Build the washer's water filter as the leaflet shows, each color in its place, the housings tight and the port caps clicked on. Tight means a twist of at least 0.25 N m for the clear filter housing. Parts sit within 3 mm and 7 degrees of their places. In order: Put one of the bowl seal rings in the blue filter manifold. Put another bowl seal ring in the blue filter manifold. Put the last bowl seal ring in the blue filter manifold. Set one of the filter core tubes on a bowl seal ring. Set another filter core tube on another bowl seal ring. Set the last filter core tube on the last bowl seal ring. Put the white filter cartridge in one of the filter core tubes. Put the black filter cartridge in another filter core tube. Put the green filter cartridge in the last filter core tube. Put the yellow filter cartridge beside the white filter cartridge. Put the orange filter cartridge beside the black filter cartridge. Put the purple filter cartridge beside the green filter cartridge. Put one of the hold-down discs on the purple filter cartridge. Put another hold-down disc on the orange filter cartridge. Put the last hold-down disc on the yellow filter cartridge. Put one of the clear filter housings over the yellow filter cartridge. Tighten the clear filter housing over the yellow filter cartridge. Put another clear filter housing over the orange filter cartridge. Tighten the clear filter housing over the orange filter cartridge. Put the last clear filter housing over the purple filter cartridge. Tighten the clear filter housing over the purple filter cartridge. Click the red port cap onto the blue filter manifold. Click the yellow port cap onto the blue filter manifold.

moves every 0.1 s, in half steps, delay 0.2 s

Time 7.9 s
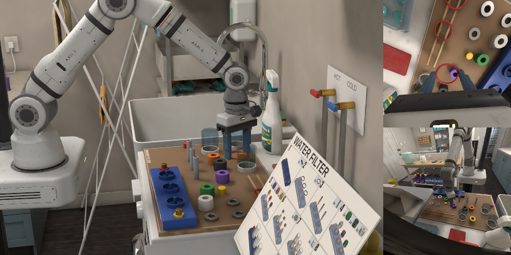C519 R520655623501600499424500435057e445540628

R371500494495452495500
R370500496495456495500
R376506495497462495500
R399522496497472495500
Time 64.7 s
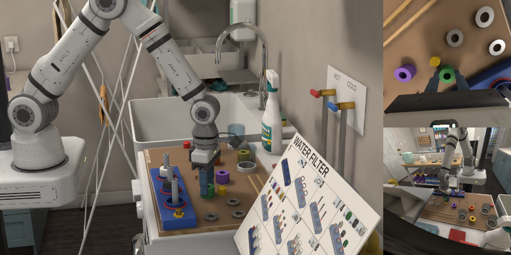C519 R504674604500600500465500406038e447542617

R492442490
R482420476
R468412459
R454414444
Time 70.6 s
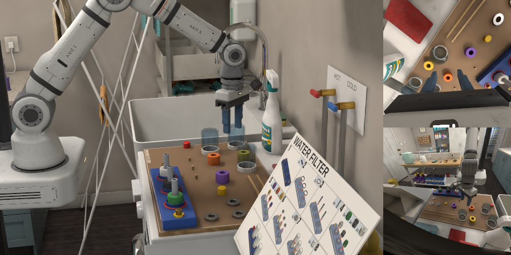C519 R528646656500600499437499422050e448543642

R524556542500504498500
R511572518
R503576505
R500562498
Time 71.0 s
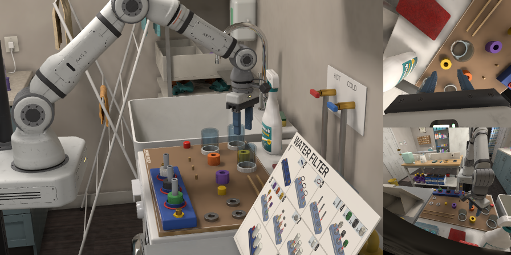C519 R534657666500600499435500424050e456552648

R498538498
R498516500
R500504500
hold
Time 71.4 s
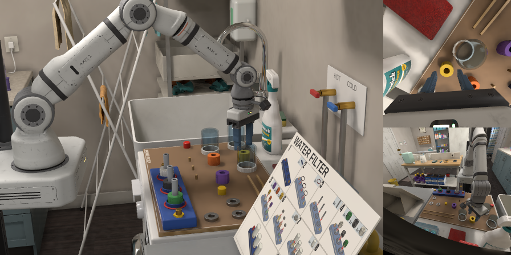C519 R534667666501600500435500424050e459556649

hold
R500510500
R500520500
R500526500
R500524500
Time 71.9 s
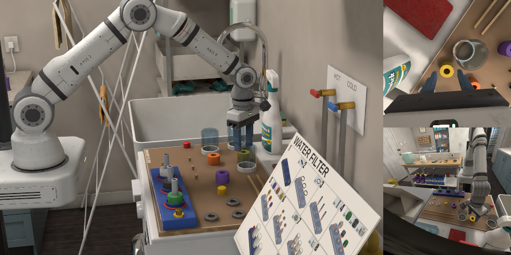C519 R534668666501600500435500424050e460557649

R498518500
R500514502500500500460
R500508502500500500460
R500502500500500500460
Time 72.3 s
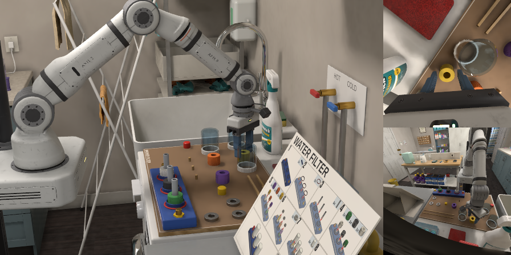C519 R534673666501600500435500424050e461559649

R500498500500500500460
R500498500500500500490
R500500500500500500490
R498496500500500500490
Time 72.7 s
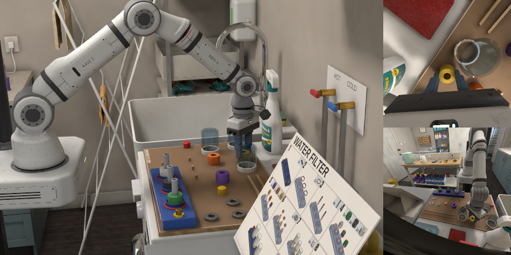C519 R534673667500600500435500424036e462559649

R498480500
R500458500
R500430500
R498406498
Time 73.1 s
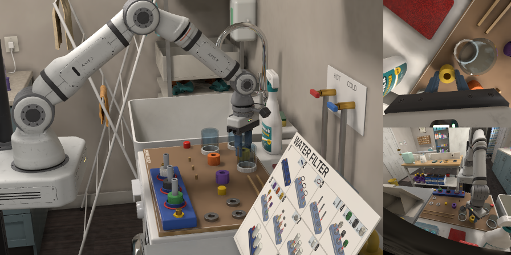C519 R534669666500600500435500424036e460557649

R493396494
R482398488500498502500
R457416469500494502500
R431438447500490500500
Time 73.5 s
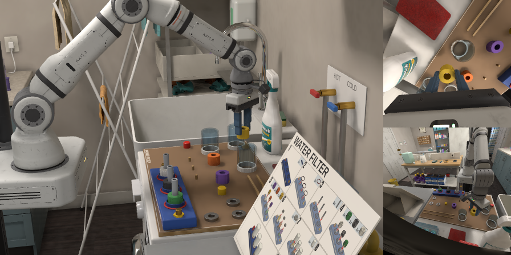C519 R532648665500600500436500423036e452547647

R410466431500488500500
R399488423500484502500
R398500420500478502500
R396500420500476502500
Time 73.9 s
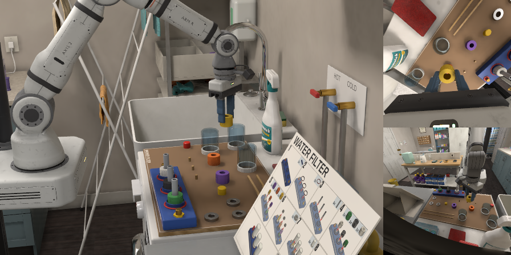C519 R515640651501600500443500418036e435534639

R395500422500478502500
R397502422500478500500
R399508423498482500500
R403516425498486502500
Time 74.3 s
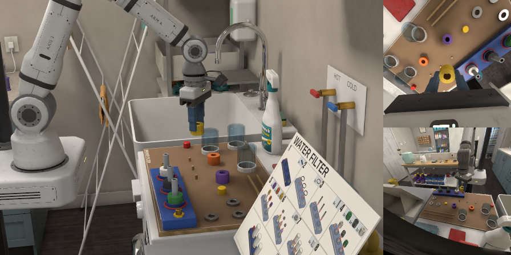C519 R492640634501600501458501409036e418525632

R426524444500490502500
R452528464
R477524481498498502500
R493516493
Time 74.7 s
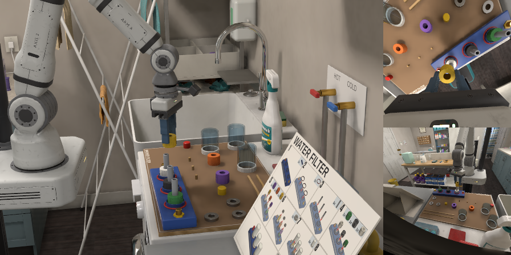C519 R476644622501600501465501406036e409522628

R500508498
hold
R500500500
hold
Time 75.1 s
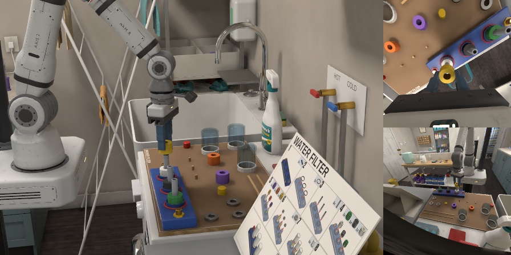C519 R475647621500600500465500406036e410522628

hold
R500504500
R498508500
R498512500
R500516500
R502524500
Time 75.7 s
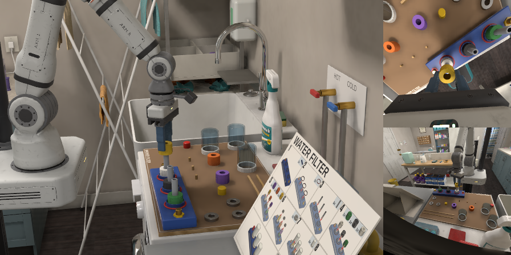C519 R475648621500600500465500406036e411523628

R500530500
R500534500
R498532500
R498524500
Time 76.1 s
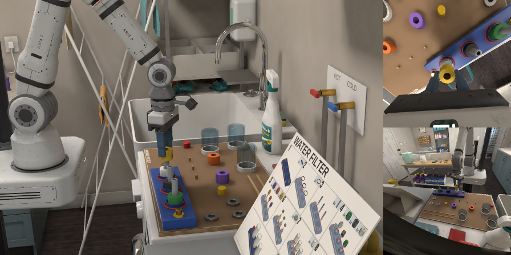C519 R475654621500600500465500406036e416524627

R500514500
R500506500
hold
hold
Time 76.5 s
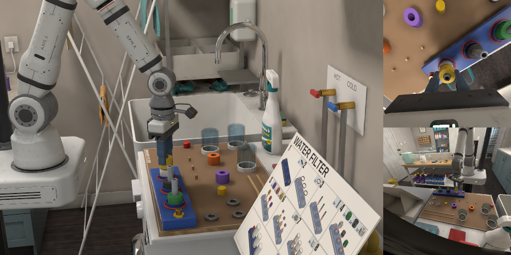C519 R475658621500600500465500406036e419526627

R500500500500500500514
R500500500500500500512
hold
hold
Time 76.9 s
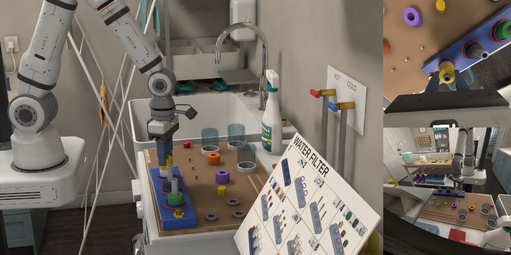C519 R475659621500600500465500406036e420526627

hold
hold
R500496500
R500480500
R500458500
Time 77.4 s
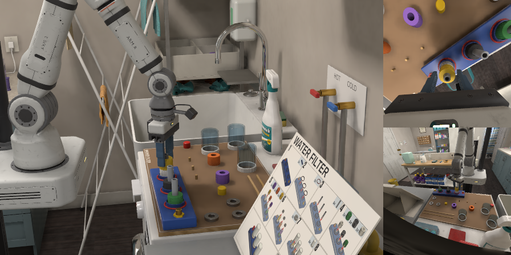C519 R475658621500600500465500406048e419525627

R502430502
R507414507500500500505
R523428527
R545456550
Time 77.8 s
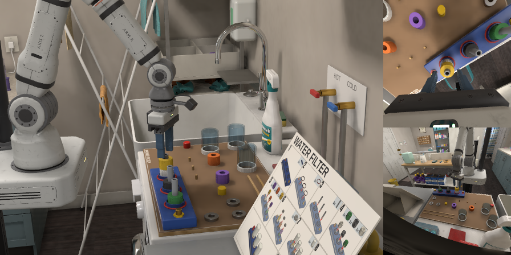C519 R475647621500600500465500406048e409522628

R567496573500500500497
R578532587
R583564594502500500500
R585586597
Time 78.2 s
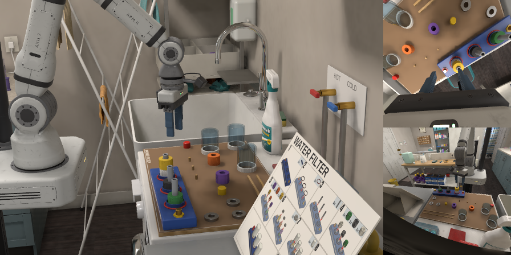C519 R486641634501600499465499406050e417524633

R581596592
R575592584
R556568564
R534544542
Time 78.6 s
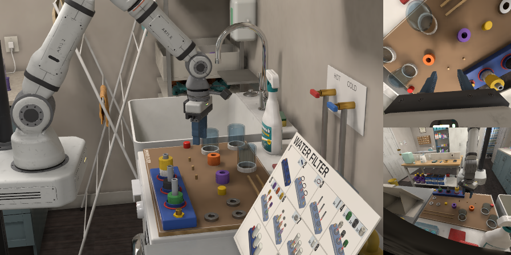C519 R504659654500600499465499406050e441538643

R514520519
hold
hold
R500500500
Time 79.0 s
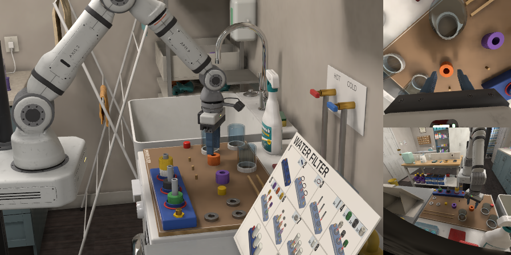C519 R510667662500600500465500406050e446542646

R500502500
R500510500
R498520500
R498524500
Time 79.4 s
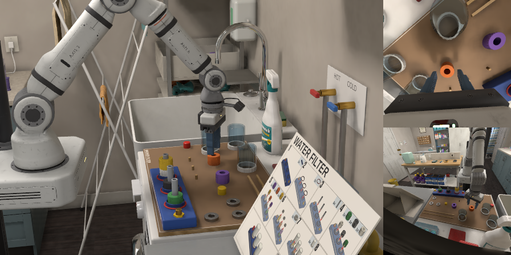C519 R510667662500600500465500406050e447543646

R500524500
R500518500
R498514500500500500460
R498506500500500500460
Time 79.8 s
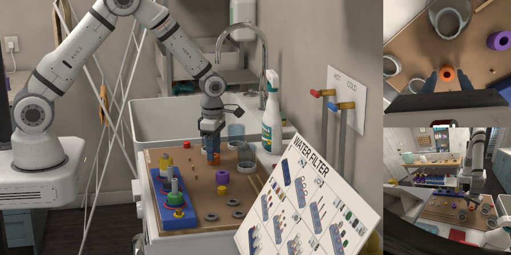C519 R510672662500600500465500406050e449545647

R500502500500500500460
R500498500500500500460
hold
hold
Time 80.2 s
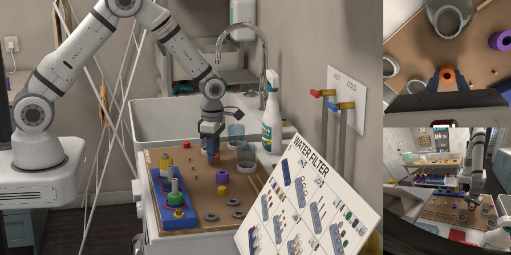C519 R510673661500600500465500406038e450546647

R500496500
R500480500
R497458495
R485428473
R473406443
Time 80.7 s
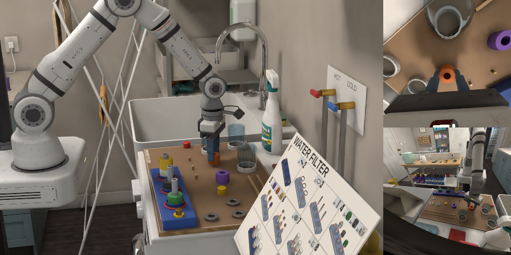C519 R510670661500600500465500406038e447543646

R457396412
R447402391
R442428384
R440456382
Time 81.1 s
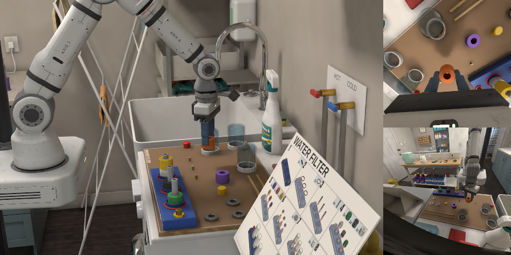C519 R503651647501600501465501406038e430530636

R440482382
R438496381
R440502382
R443506390
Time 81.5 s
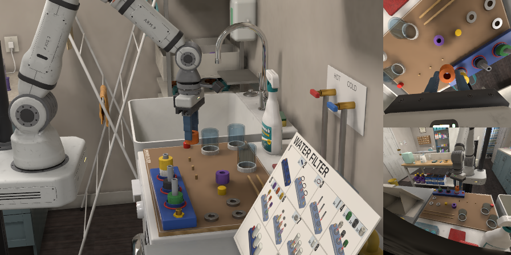C519 R490642622501600501465501406038e417525627

R456514416
R472522445
R487522473
R496516491
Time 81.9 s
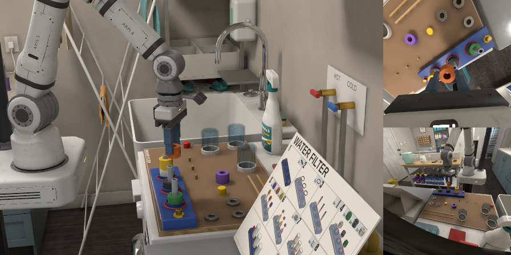C519 R480644601501600501465501406038e414524621

hold
R500502500
hold
hold
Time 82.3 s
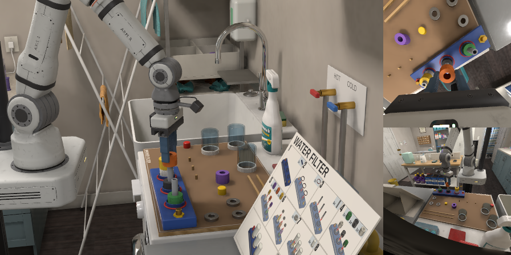C519 R479647599500600500465500406038e415524620

R500502500
R498506500
R498512500
R500516500
R502524498
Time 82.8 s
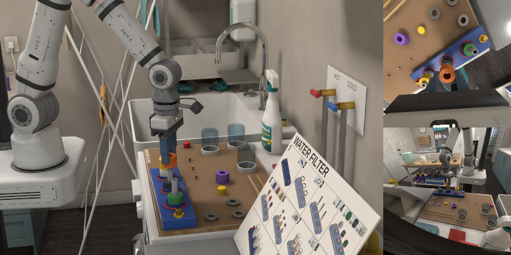C519 R478648599500600500465500406038e416525620

R502532498
R500534500
R500532500
R500524500
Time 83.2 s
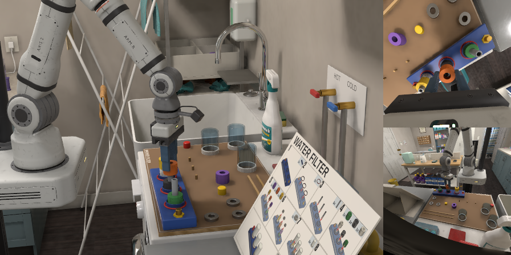C519 R479655599500600500465500406038e420527618

R500514500
hold
hold
hold
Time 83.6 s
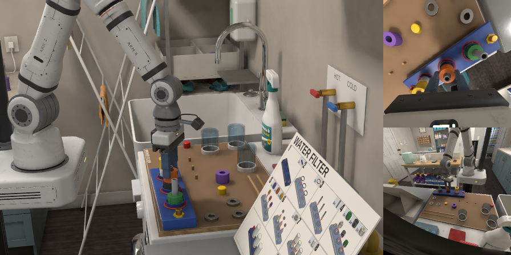C519 R479658599500600500465500406038e423528618

R498500500500500500514
R498500500500500500510
R500500500
hold
hold
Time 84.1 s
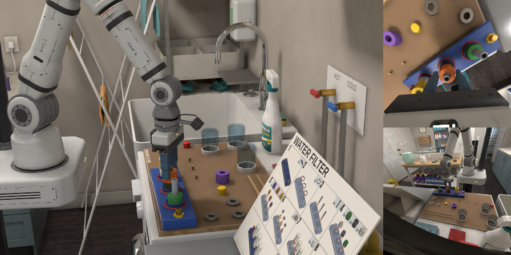C519 R479658599500600500465500406048e423528618

hold
R500490500
R500476500
R500456500
R500436500
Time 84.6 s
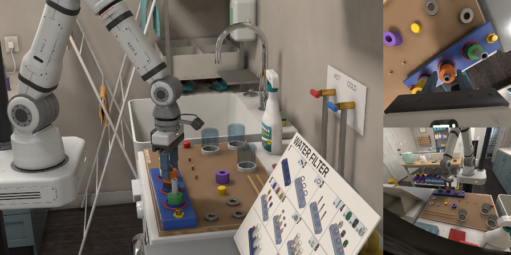C519 R479657599500600500465500406048e421527618

R509436508500500500505
R527458520
R550488537
R573514554500500500497
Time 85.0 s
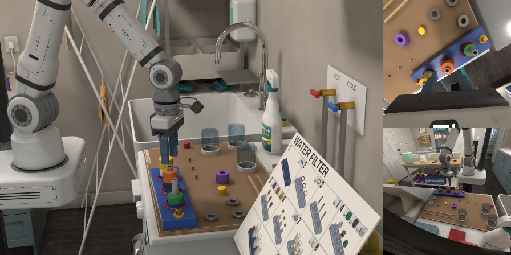C519 R480645600500600500465500406049e415524621

R587538566
R594560572
R592576570
R585580566
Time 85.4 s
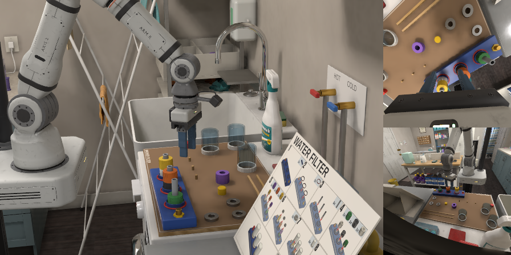C519 R496649612500600500465500406050e431531624

R570566555
R549546539
R527526520
R511510508
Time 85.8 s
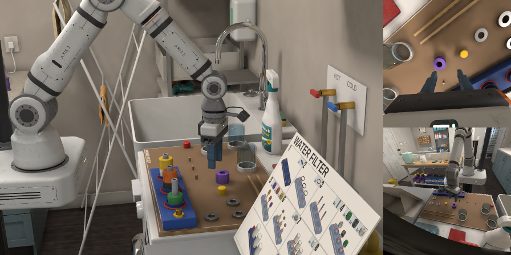C519 R513664625500600500465499406050e447542629

hold
hold
hold
R498510498
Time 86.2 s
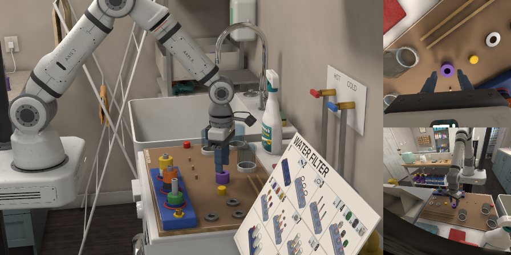C519 R515667627500600500465500406050e449543629

R498520498
R498526500
R498524500
R500518500
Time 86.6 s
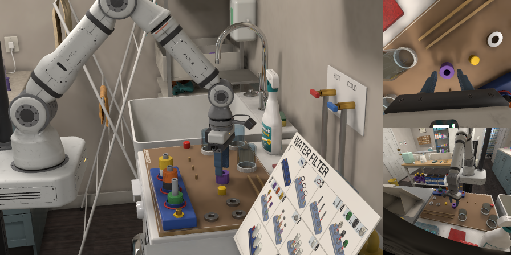C519 R515670627500600500465500406050e451545629

R500512500500500500460
R500506500500500500460
R500502500500500500460
hold
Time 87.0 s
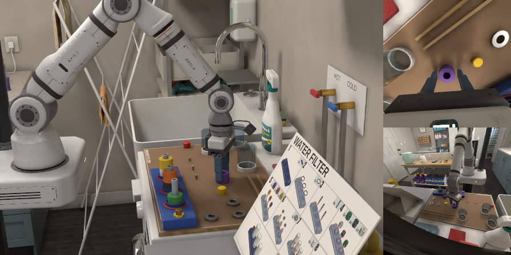C519 R515673627500600500465500406049e452546629

R500500500500500500460
hold
R498496498
R495480493
R489458484
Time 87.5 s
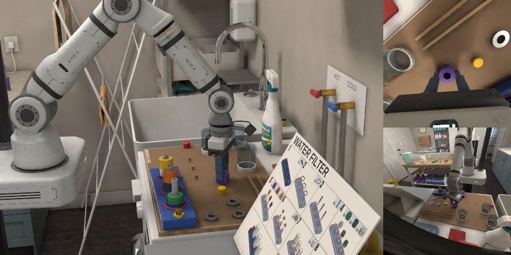C519 R515673627500600500465500406038e452546629

R470430455
R450410427
R434400405
R429404396
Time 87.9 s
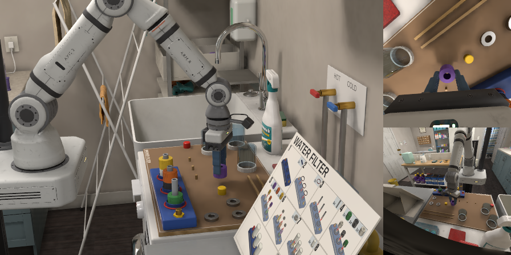C519 R511662620501600500465500406038e441537625

R428426392
R430452390
R432480392
R434498401
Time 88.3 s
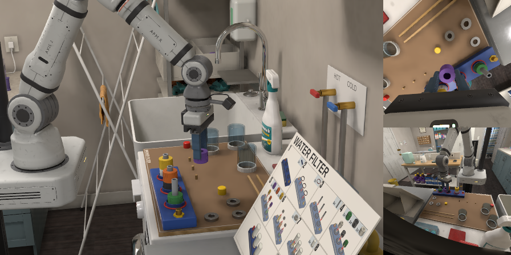C519 R496644598501600501465501406038e424528617

R450512425
R469520451
R486522477
R495514493
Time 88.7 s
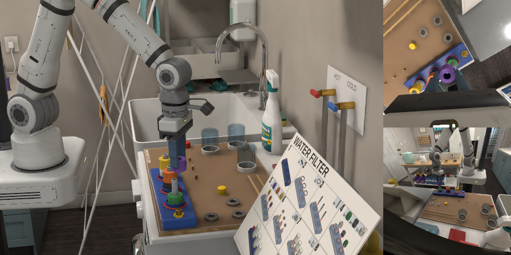C519 R484644579501600501465501406038e420527612

R498506500
hold
hold
hold
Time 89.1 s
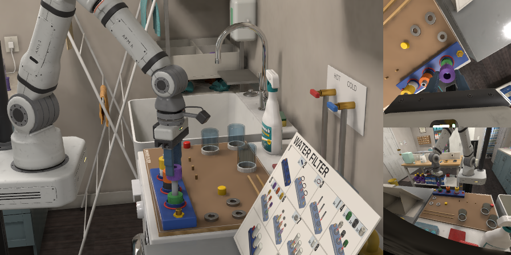C519 R482647577500600500465500406038e420528611

R502504502
R501508504
R500512502
R498516502
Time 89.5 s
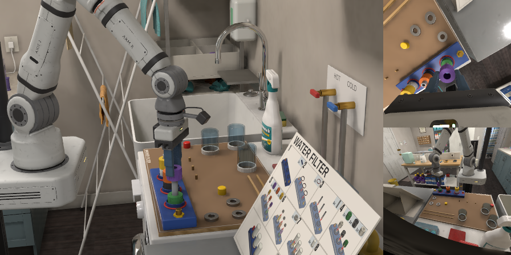C519 R483648578500600500465500406038e421528611

R498524500
R500532500
R502534500
R502532500
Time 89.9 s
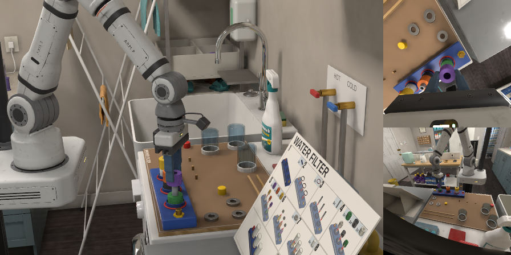C519 R482653578500600500465500406038e424530609

R500524500
R498514500
hold
hold
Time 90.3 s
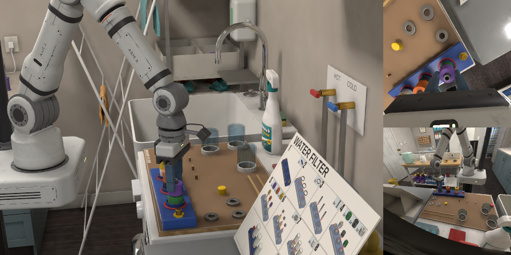C519 R482658578500600500465500406038e427532608

R500500500
hold
R500500500500500500514
R500500500500500500510
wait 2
R500498500
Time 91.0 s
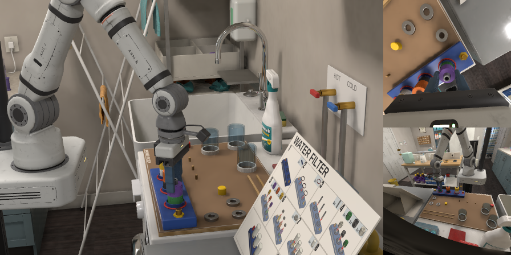C519 R482658578500600500465500406045e427532607

R500484500
R504468499
R519464496
R541470490
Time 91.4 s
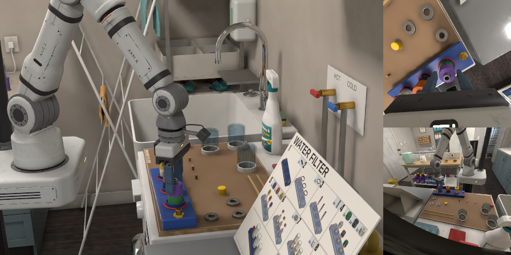C519 R482656578500600500465500406048e425531608

R571490480
R591512474
R584538476
R563558482
